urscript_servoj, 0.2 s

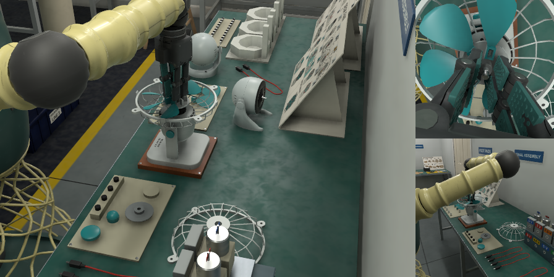R joints 115 24 79 111 111 81 26, 603 72 202, 0 0 -100, 85 -53 0, 19. Torso joints 533. Base. Camera 858 -1042 844, -13 81 -57, 99 15 -1
servoj([1.9996, 0.4144, 1.3784, 1.9456, 1.9345, 1.4220, 0.4581])
rq_move(212)
set_torso([0.533])
set_base([0.000, 0.000, 0.0000])

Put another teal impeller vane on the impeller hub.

servoj([2.0016, 0.4132, 1.3802, 1.9421, 1.9375, 1.4243, 0.4563])
